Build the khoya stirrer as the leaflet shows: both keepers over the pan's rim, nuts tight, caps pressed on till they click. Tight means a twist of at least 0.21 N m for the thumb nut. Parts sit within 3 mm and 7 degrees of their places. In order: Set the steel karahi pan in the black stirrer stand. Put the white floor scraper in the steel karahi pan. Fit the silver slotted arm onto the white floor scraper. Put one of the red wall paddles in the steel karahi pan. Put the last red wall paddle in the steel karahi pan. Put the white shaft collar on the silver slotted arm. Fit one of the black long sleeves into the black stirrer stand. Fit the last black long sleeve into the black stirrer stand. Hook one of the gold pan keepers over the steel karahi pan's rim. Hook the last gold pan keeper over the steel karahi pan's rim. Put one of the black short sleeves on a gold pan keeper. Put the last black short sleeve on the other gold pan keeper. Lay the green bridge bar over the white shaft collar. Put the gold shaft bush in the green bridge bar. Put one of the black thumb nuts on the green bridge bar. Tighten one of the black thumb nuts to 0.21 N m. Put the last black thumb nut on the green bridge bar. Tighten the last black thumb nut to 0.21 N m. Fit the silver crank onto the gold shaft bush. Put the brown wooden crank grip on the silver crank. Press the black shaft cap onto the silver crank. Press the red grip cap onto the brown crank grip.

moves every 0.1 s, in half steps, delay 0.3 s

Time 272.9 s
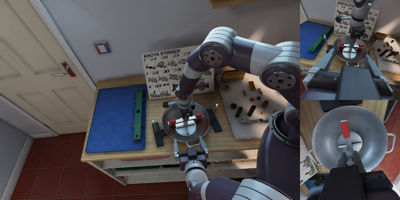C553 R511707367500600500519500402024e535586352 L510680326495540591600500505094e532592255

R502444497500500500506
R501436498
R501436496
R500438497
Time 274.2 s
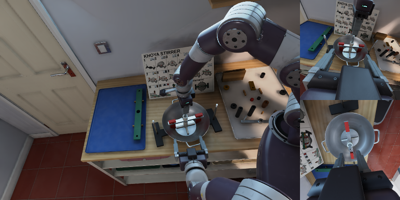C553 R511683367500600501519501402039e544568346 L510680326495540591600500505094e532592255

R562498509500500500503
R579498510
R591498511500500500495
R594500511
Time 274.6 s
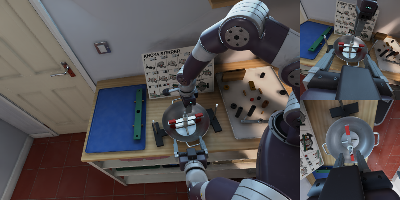C553 R516684368500600501519501402039e546567347 L510680326495540592600500505094e532592255

R594500511
R594500511
R591500511
R591504511
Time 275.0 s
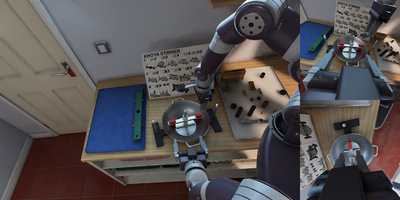C553 R534684371499600500519500402038e556563350 L510680326495540592600500505094e532592255

R591512511501500498503
R588522511
R587530510500500497494
R585536509e544526551
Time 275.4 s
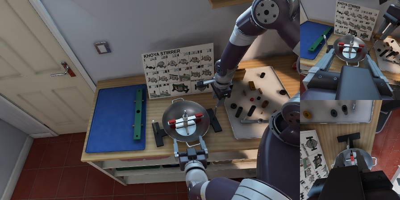C553 R553684373499600500519500402038e566561354 L510680326495540592600500505094e532592255

R581542508
R573544507
R563544504
R544540502
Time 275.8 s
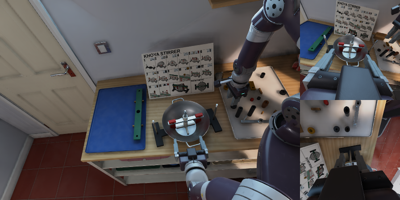C553 R571691376499600500519500402035e576565362 L510680326495540592600500505094e532592255

R527538501
R512534502
R503530502
R500520500
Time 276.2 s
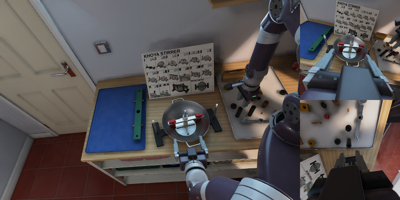C553 R584700378500600500519500402035e585573372 L510680326495540591600500505094e531592256

R500512497
Re506512441
R501500498
Re506506438
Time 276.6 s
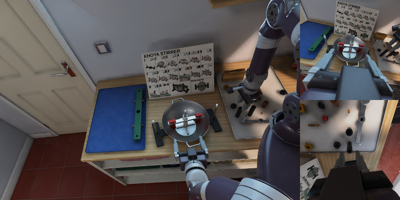C553 R585707378500600500519500402035e586580375 L510680326495540591600500505094e531592256

Re506506438
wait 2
R501500498500500500497
R501504498500500500495
R500512500502500501505
R500518500
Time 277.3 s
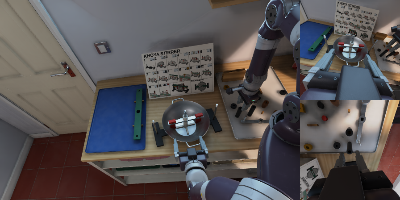C553 R585708378500600500519500402035e586581375 L510680326495540591600500505094e531592256

R501520498
R501520496
R501520496
R500518497
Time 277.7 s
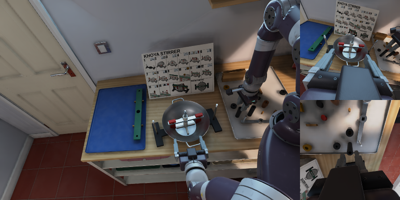C553 R585711379499600500519501402030e586583377 L510680326495540591600500505094e531592256

R500512500
R502506501
R501502498
hold
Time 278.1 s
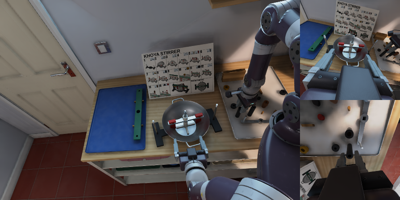C553 R585715378499600500519500402030e586588379 L510680326495540591600500505094e531592256

hold
R501498498500500500470
hold
hold
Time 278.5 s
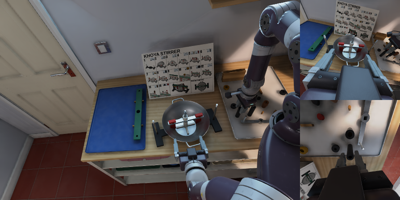C553 R585716379499600501519501402030e586589379 L510680326495540591600500505094e531592256

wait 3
R500492497
R500482497
R500468497
R500454497
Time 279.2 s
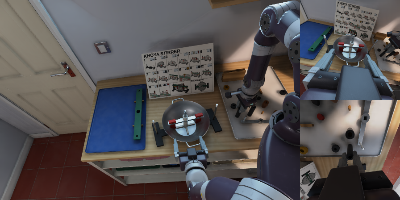C553 R585716379499600500519500402021e586589379 L510680326495540591600500505094e531592256

R501444496
R502436497
R498434499
R492438501
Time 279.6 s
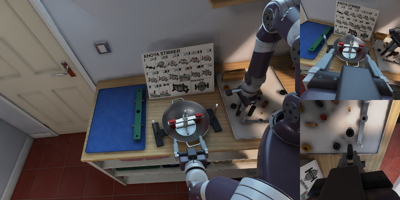C553 R585710379499600501519501402021e586583376 L510680326495540591600500505094e531592256

R478442508
R468448511
R468458511
R476474504
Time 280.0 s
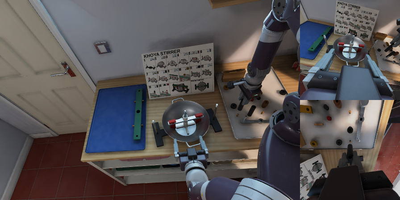C553 R584697379500600501519501402021e586570370 L510680326495540592600500505094e531592256

R482480503500500500500
R483480505
R482480503
R481480505
